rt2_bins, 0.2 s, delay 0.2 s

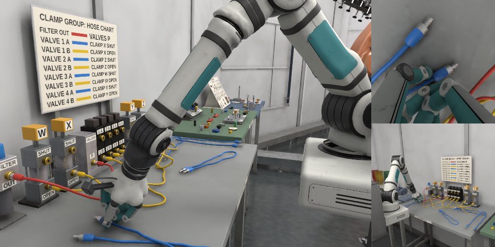R 575 322 18, 46 2 -89, 22 -97 9, 23, tips 0 -16 147, -20 6 93, 15 21 146, -9 14 147, 12 4 125. Base. Camera 159 806 393, 40 -89 -22, -91 -41 1

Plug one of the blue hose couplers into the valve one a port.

0 128 128 128 128 128 128 217 128 129 126 128 128 128 128 128 128 125 128 127 128 128 128 128 128 128
